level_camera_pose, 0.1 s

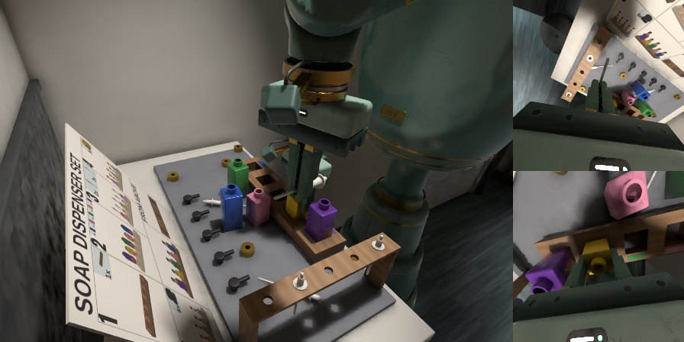R 117 412 521, 0 100 0, -49 0 87, 41. L 65 212 294, 0 100 -1, -75 1 66, 3. Base. Camera 493, 2 54 84, 100 -4 0
R529603380500600500451500587041 L516553324500600499425501566003 B500500500

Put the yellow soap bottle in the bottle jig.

R529604380500600500451500587031 L516553324500600499425501566000
